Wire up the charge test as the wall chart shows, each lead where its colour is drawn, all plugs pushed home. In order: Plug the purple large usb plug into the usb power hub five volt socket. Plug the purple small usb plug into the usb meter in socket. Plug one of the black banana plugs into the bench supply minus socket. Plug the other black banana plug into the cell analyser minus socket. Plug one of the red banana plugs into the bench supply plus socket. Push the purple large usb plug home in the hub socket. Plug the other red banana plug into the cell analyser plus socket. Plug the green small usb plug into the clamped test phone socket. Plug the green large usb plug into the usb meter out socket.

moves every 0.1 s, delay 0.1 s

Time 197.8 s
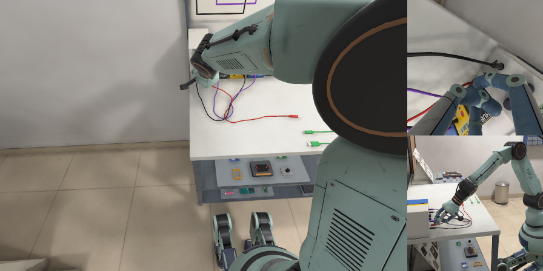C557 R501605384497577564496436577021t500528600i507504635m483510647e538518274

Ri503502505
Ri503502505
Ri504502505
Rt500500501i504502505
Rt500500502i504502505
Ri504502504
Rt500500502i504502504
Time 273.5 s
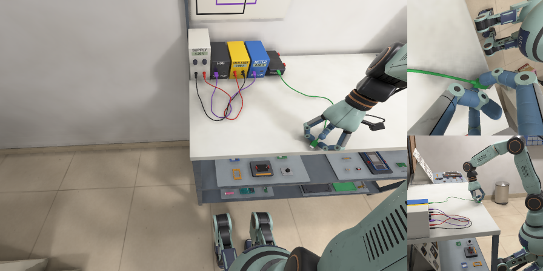C557 R589611315478596481427471438024t500527599i515507632m485506632e559511262

R500493500
hold
hold
R495500500500502500500
R489498500500504501500
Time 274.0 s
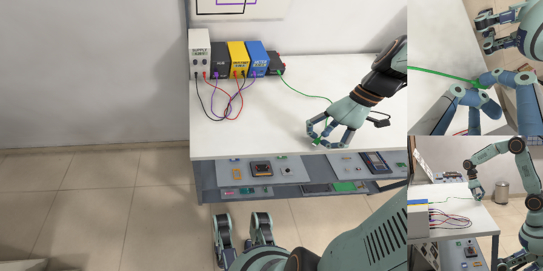C557 R589609315478596481427471438024t500528598i515507632m485506632e559511262

R481496501500507501500
R474495502499511500500
R468495503499514501500
R466495504500516501500
R468496507500518501500
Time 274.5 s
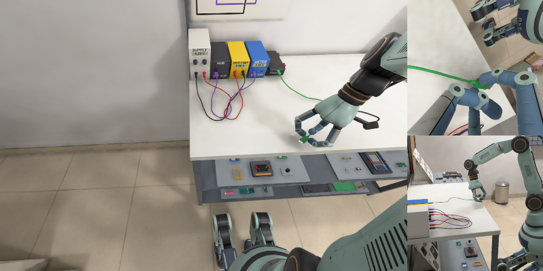C557 R576606316473595485417470454024t500527599i515507632m485506632e554509256

R472496509500518501500
R475496512500518502500
R478496514500518502500
R480497517500519501500
R483498518500518501500
